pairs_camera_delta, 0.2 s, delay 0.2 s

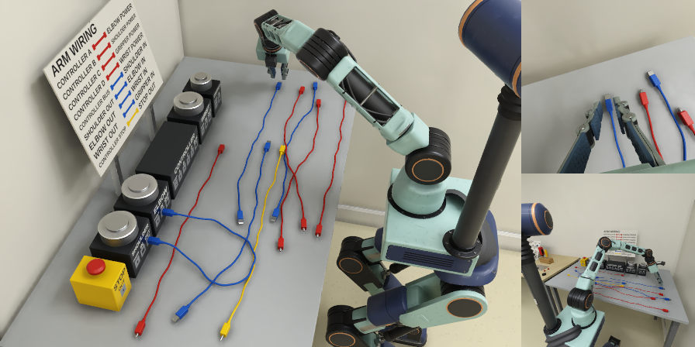R 59 -332 1794, 13 31 94, 97 17 -19, 25. Base. Camera 1055, 0 -73 -68

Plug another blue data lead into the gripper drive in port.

position x=+1 y=-1 z=+3 rotation rx=-0.1 ry=+0.8 rz=+0.5 | base forward=+0 left=+0 turn_left=+0.0
